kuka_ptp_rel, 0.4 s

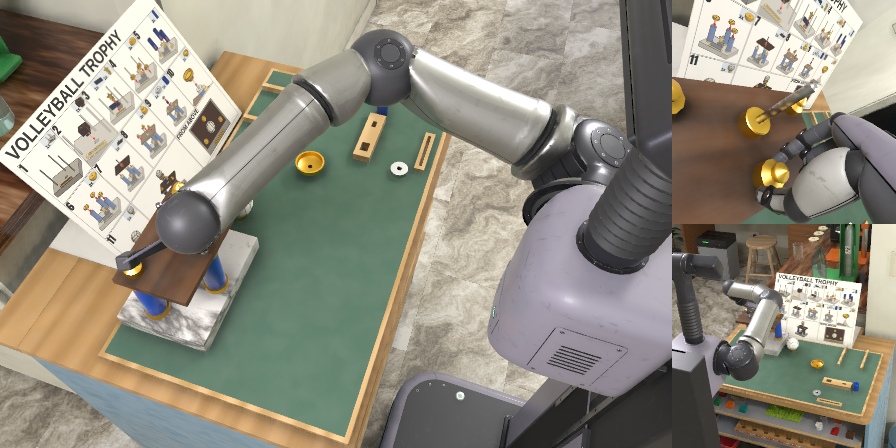R joints 110 5 69 77 -97 -98 123, 546 20 177, 0 -1 -100, 56 -83 1, 12, tips 10 22 104, 14 55 105, 5 38 53, -8 36 47. Torso joints 748. Base. Camera 207 372 866, 19 -53 -83, -94 -33 -1

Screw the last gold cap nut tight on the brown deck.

PTP_REL {A1 0.05, A2 0.03, A3 -0.02, A4 0.08, A5 0.04, A6 0.00, A7 0.04}
GRIP(20.6)
SET_thumb({thumb_x -1.5, thumb_y -11.2, thumb_z 0.8})
SET_index({index_x 0.0, index_y 10.7, index_z 0.8})
SET_middle({middle_x 0.0, middle_y -0.5, middle_z 2.0})
SET_ring({ring_x 0.0, ring_y -0.5, ring_z 2.0})
